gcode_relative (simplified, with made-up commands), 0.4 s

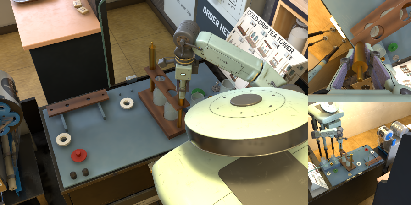R 537 -149 240, -1 -1 -100, 78 -63 0, 24. Base. Camera -127 382 1111, 57 -35 -74, -53 -85 0

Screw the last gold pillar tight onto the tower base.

G91 G1 X-0.2 Y0.3 Z-0.2 A0.1 B0.0 C-46.4 S13.3
